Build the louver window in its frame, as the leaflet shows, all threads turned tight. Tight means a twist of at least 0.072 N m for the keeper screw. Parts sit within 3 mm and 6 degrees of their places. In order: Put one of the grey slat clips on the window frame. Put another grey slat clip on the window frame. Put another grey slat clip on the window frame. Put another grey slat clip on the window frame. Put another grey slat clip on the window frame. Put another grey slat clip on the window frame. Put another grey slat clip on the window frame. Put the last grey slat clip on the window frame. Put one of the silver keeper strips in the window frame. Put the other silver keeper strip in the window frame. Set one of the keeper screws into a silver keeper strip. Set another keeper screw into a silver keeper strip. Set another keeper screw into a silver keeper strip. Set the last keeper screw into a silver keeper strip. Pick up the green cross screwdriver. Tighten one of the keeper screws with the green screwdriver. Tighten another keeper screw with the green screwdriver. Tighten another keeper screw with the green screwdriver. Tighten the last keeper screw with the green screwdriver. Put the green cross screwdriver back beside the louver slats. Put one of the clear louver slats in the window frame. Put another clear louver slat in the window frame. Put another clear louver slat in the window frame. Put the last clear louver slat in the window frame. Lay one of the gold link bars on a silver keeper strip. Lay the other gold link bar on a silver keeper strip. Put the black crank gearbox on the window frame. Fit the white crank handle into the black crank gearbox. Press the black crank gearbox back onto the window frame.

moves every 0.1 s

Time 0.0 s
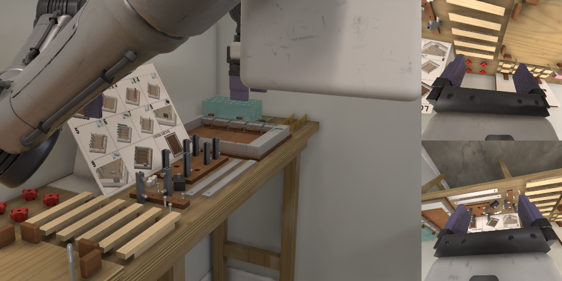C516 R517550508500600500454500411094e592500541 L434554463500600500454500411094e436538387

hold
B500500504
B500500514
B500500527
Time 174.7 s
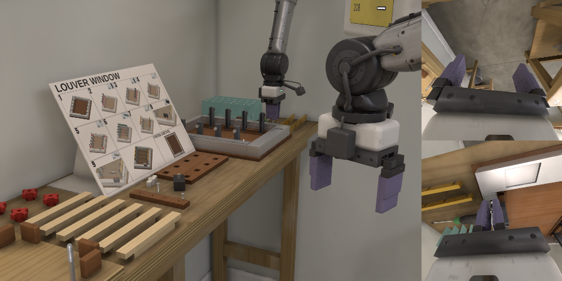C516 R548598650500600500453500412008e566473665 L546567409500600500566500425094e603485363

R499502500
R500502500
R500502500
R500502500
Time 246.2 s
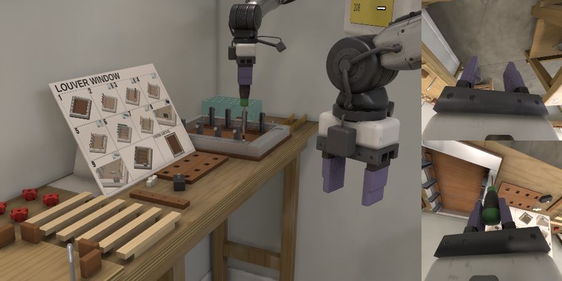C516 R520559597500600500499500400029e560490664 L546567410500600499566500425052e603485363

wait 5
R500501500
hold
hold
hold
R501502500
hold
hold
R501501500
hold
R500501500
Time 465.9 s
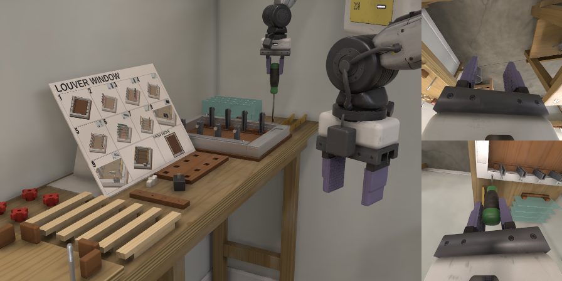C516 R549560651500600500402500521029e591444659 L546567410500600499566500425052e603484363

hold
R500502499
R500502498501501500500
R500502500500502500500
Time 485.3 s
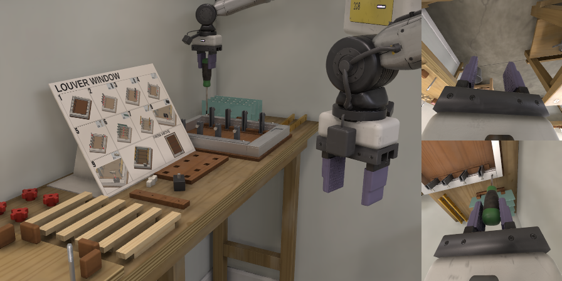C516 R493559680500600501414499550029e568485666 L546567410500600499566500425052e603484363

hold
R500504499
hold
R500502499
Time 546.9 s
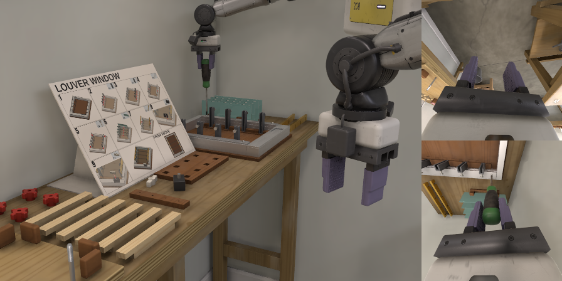C516 R492560681501600500403501525029e568488666 L546567410500600499566500425052e603484363

R501504500500508500500
R501504498501508500500
R501504499501508500500
R501504500500507500500
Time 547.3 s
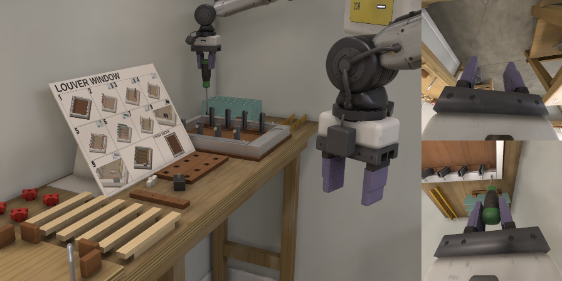C516 R492560681500600500407500536029e568487666 L546567410500600499566500425052e603484363

R501504500500507500500
R501504498501508500500
R501504498501508500500
R501504500500506500500
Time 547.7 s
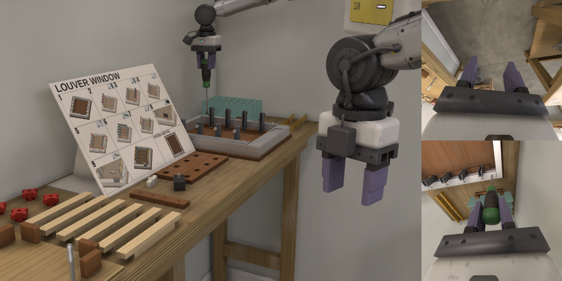C516 R492560680500600500411500546029e568487666 L546567410500600499566500425052e603484363

R501504500500504500500
hold
hold
hold
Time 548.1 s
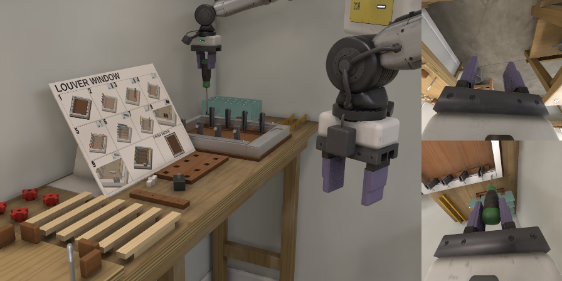C516 R492560681500600500413500549029e568487666 L546567410500600499566500425052e603484363

R501502500500498500500
R501500500500497500500
R501499500
R501497500
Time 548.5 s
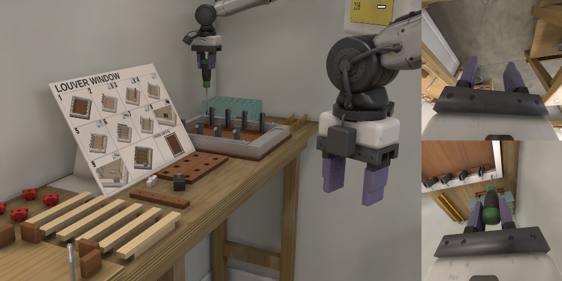C516 R492560681500600500412500547029e568487666 L546567410500600499566500425052e603484363

R500496500500499499500
R500495500
R500496500
R500496500
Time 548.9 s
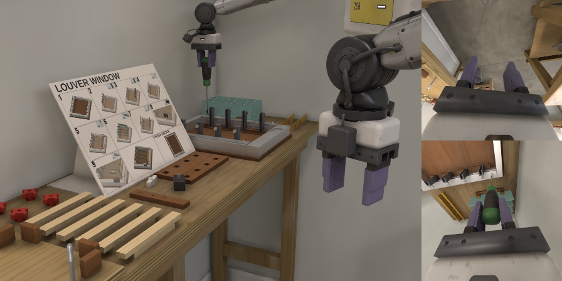C516 R492558681501600500411500546029e568486666 L546567410500600499566500425052e603484363

hold
R499499500500499500500
R499499500500491500500
R500499500500480500500
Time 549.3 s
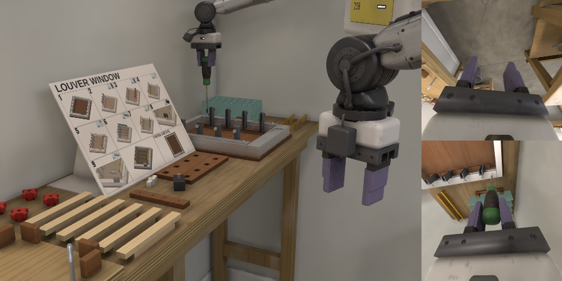C516 R492557681501600500409501541029e568486666 L546567410500600499566500425052e603484363

R500500500500467500500
R500500499500458500500
R500500499500454500500
R501500500500454500500
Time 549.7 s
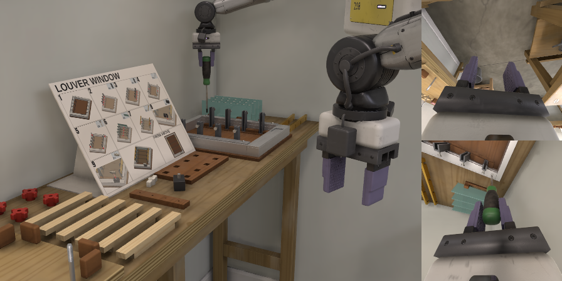C516 R492557680500600500400500494029e568486666 L546567410500600499566500425052e603484363

R501500500500454500500
R500500500500453500500
R500500500500453500500
R500500500500453500500
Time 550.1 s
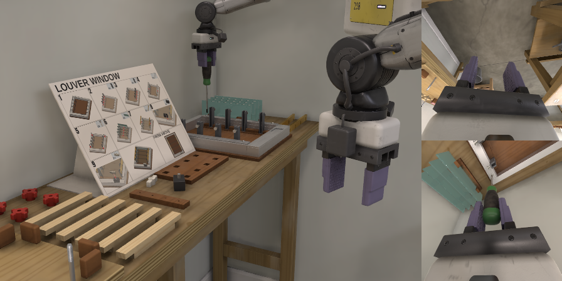C516 R492557680500600500433500426029e568485666 L546567410500600499566500425052e603484363

R500500500500453500500
R500500500500453500500
R501499500500453500500
R501499501500453500500
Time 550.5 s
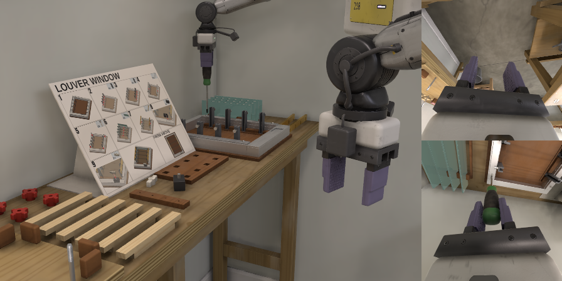C516 R492557680500600500487500401029e569484666 L546567410500600499566500425052e603484363

R500500501500453500500
R500501501500453500500
R500500500500453500500
R500500500500455500500
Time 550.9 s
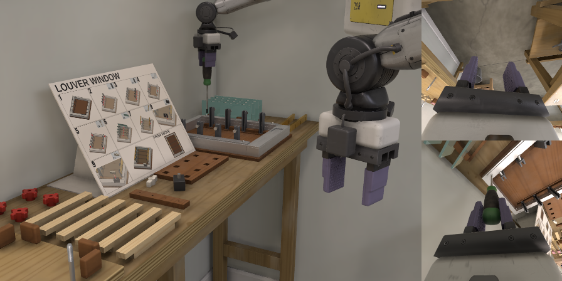C516 R493557681500600500561500421029e569484666 L546567410500600499566500425052e603484363

R499500500500462500500
R499501500500473500500
R499501500500485500500
hold
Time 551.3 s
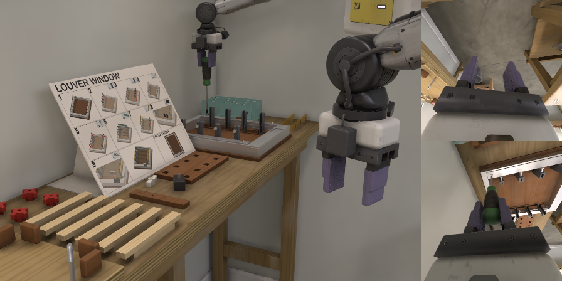C516 R492558681500600500587500451029e568485666 L546567410500600499566500425052e603484363

hold
hold
R500500500
R500502500
R500503500
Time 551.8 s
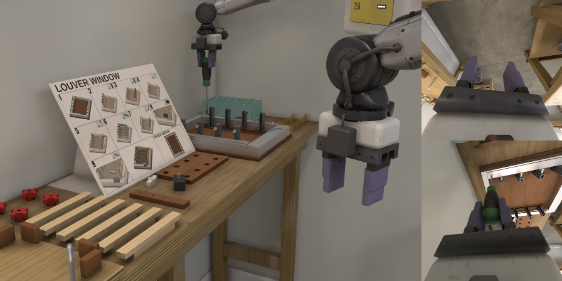C516 R492558681500600500588500453029e568485666 L546567410500600499566500425052e603484363

R500504500
R500504500
R500504500
R500504499501501500500
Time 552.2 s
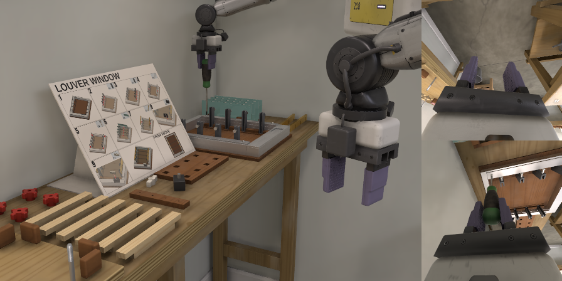C516 R492560680500600499588500453029e568486666 L546567410500600499566500425052e603484363

R500504499501502500500
R500504499501504500500
R500503500500507500500
R500503500500508500500
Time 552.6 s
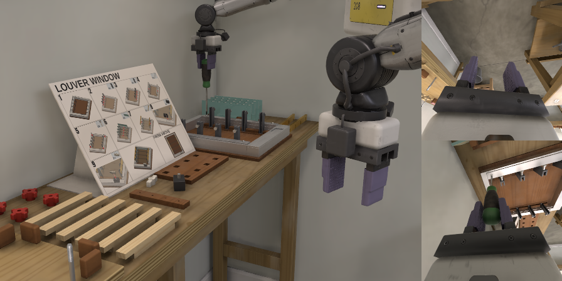C516 R492560680500600500584500446029e568487666 L546567410500600499566500425052e603484363

R502504500500508501500
R502504499501508501500
R500504499501508500500
R501504499501508500500
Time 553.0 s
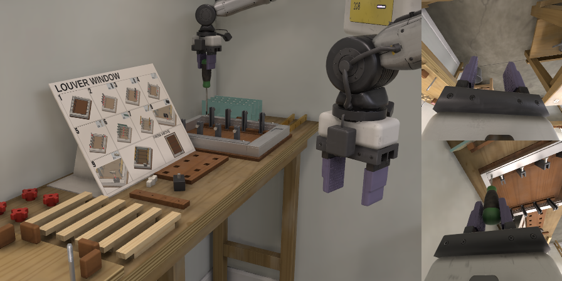C516 R492560680500600500578500437029e568486666 L546567410500600499566500425052e603484363

R500503500500508500500
R500503500500508500500
R501504500500508500500
R501504500500508500500
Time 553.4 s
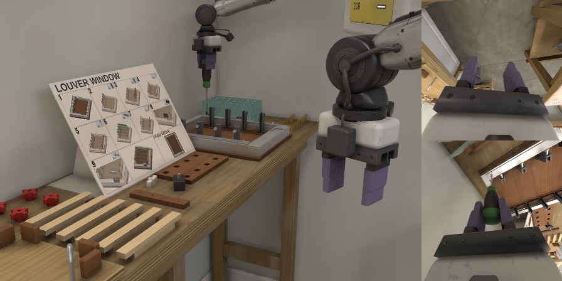C516 R492560680500600499570500428029e568486666 L546567410500600499566500425052e603484363

R501504499501508500500
R501503499501509500500
R501504500500509500500
R501504500500508500500
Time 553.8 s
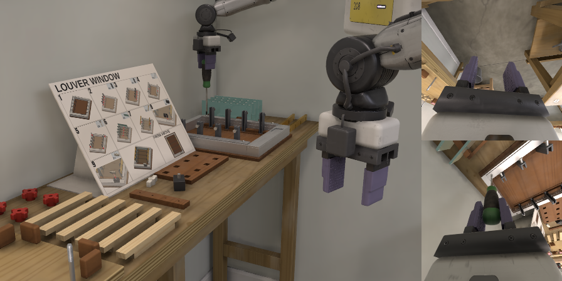C516 R492560680500600499560500420029e568486666 L546567410500600499566500425052e603484363

R501503499501508500500
R501503499501508500500
R501504500500508500500
R501504500500508500500
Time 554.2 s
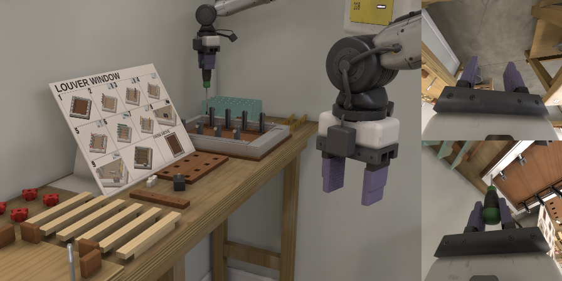C516 R492560680499600500550500414029e568486666 L546567410500600499566500425052e603484363

R501504498501508500500
R501504499501508500500
R501504500500508500500
R501504500500509500500
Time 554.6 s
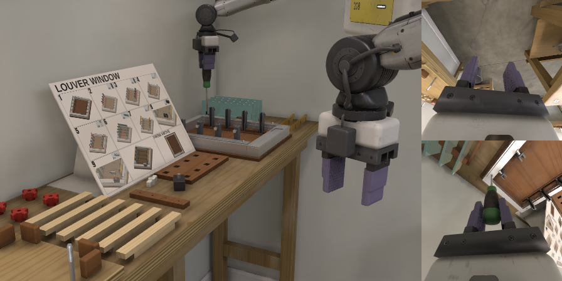C516 R492560680499600500540500408029e568486666 L546567410500600499566500425052e603484363

R501503500500509500500
R501504500500508500500
R499504500500508499500
R499504498501508499500
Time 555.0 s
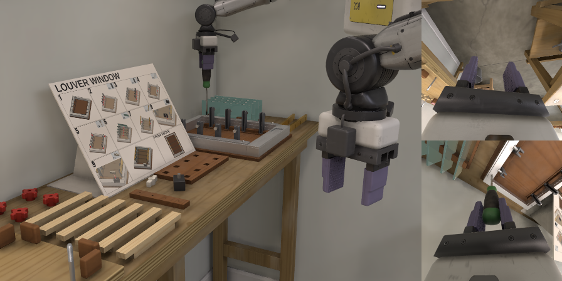C516 R492560680500600500529500404029e568487666 L546567410500600499566500425052e603484363

R501504498501508500500
R502503500500508501500
R501504500500508500500
R501504500500508500500
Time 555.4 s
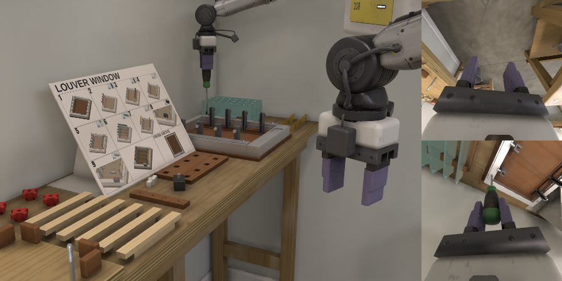C516 R492560680500600500517500402029e568487666 L546567410500600499566500425052e603484363

R501504500500508500500
R501504500500508500500
R501504498501509500500
R501504498501509500500
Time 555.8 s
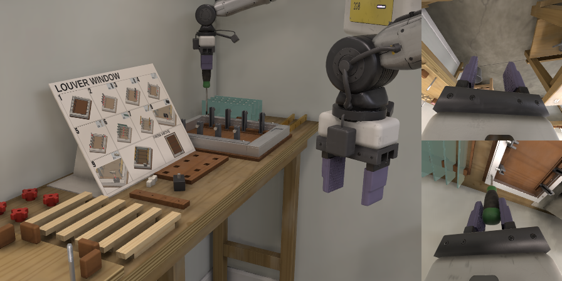C516 R492560680500600500507500400029e568486666 L546567410500600499566500425052e603484363

R501504500500508500500
R501504500500508500500
R501504500500508500500
R501504500500508500500
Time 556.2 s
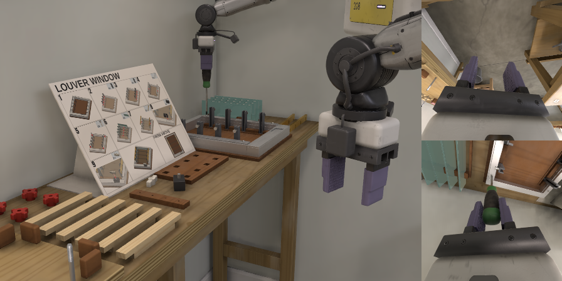C516 R492560680499600500494500400029e568486666 L546567410500600499566500425052e603484363

R501504498501508500500
R501504498501509500500
R499504500500509499500
R499504500500507499500
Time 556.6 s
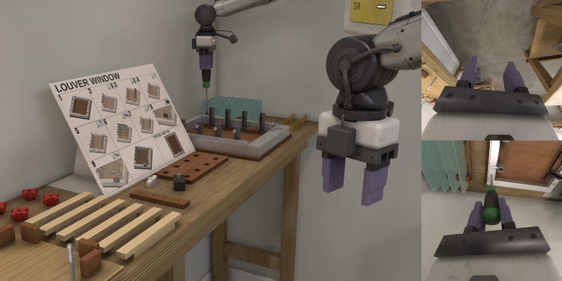C516 R492560680500600500483500401029e568487666 L546567410500600499566500425052e603484363

R501503500500505500500
R502504500500503501500
R501504500500503500500
R501504498501503500500
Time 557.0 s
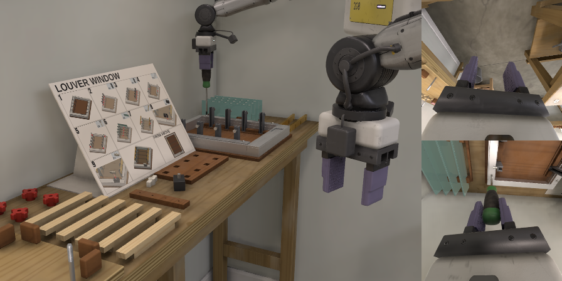C516 R492560680500600500477500403029e568487666 L546567410500600499566500425052e603484363

R501504498501503500500
R501504500500503500500
R501504500500503500500
R501504500500503500500
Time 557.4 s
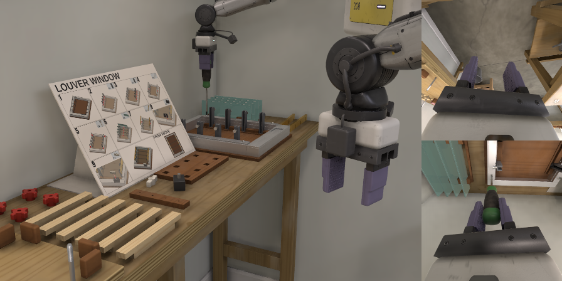C516 R492560680500600500473500404029e568487666 L546567410500600499566500425052e603484363

R501504500500503500500
R501504500500503500500
R501504498501503500500
R501504498501503500500
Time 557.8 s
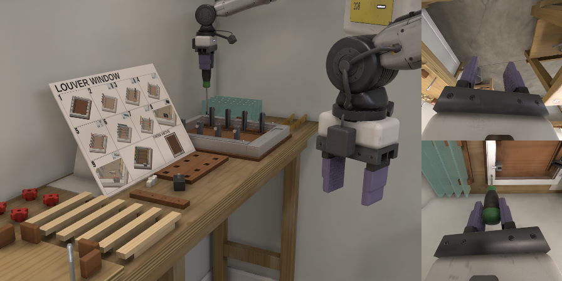C516 R492560680500600501469500405029e568487666 L546567410500600499566500425052e603484363

R501504500500503500500
R501504500500503500500
R501504500500503500500
R501504500500503500500
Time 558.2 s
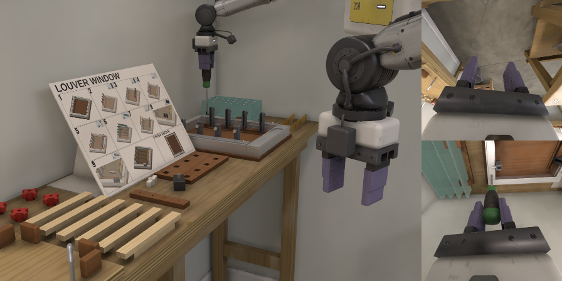C516 R492560680500600500465500406029e568486666 L546567410500600499566500425052e603484363

R501504500500503500500
R499504498501503499500
R499504498501503499500
R501504500500503500500
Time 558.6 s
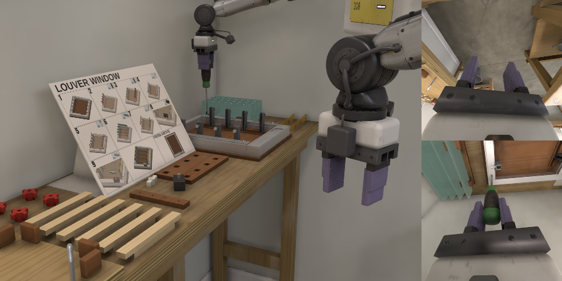C516 R492560680501600501462501408029e568488666 L546567410500600499566500425052e603484363

R502504499500503501500
R501504500500503500500
R501504500500503500500
hold
